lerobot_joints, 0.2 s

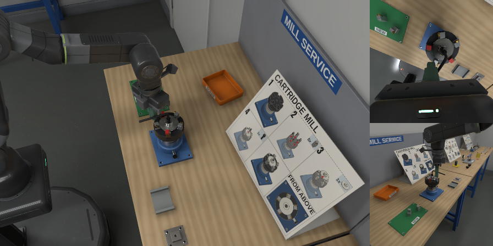R joints -1 31 74 0 75 -29, 576 -56 175, 0 0 -100, 50 -87 0, 0. Torso joints 424. Camera 462 -712 1025, 19 56 -80, 95 -32 0
{"j1.pos": -1.0, "j2.pos": 30.9, "j3.pos": 74.0, "j4.pos": 0.1, "j5.pos": 74.9, "j6.pos": -28.8, "grip.pos": 0, "t1.pos": 424.0}

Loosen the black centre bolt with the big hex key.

{"j1.pos": 1.2, "j2.pos": 30.8, "j3.pos": 73.9, "j4.pos": 0.1, "j5.pos": 75.2, "j6.pos": -31.0, "grip.pos": 0, "t1.pos": 424.1}
